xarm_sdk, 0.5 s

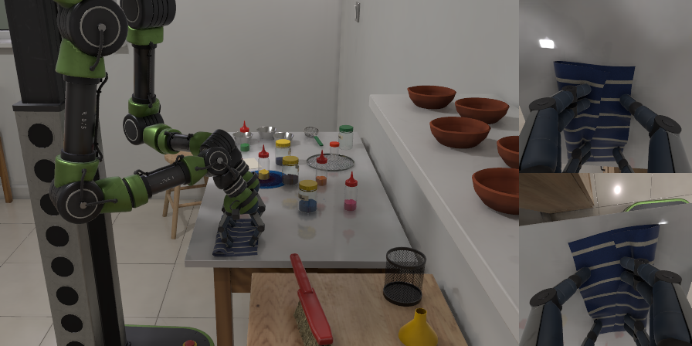R 359 -66 18, -2 0 -100, -100 -2 2, 42, tips 0 -30 146, 12 29 147, -12 29 147. L 354 53 18, -2 0 -100, 100 1 -2, 42, tips 0 30 146, 12 -29 147, -12 -29 147. Base. Camera 507 -1347 728, -7 93 -37, 100 7 -1
right.set_servo_cartesian([359.4, -66.2, 18.0, 178.8, 0.1, -89.1])
right.set_gripper_position(280)
right.move_thumb(0.0, -29.8, 145.9)
right.move_index(11.5, 29.0, 146.9)
right.move_middle(-11.5, 28.9, 146.9)
left.set_servo_cartesian([353.9, 52.7, 17.9, -178.8, -0.2, 90.7])
left.set_gripper_position(280)
left.move_thumb(0.0, 29.5, 145.8)
left.move_index(11.5, -28.9, 146.8)
left.move_middle(-11.5, -29.2, 146.7)
base.move(0.0, 0.0, 0.0)

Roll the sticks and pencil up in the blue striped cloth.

right.set_servo_cartesian([353.6, -66.3, 16.5, 177.9, -0.1, -89.1])
right.set_gripper_position(392)
right.move_thumb(0.0, -40.4, 145.6)
right.move_index(11.5, 34.9, 146.9)
right.move_middle(-11.5, 35.0, 146.9)
left.set_servo_cartesian([348.1, 53.4, 15.9, -177.9, 0.1, 90.7])
left.set_gripper_position(389)
left.move_thumb(0.0, 40.1, 145.9)
left.move_index(11.5, -35.0, 146.8)
left.move_middle(-11.5, -34.7, 146.7)
base.move(0.0, -0.1, 0.0)
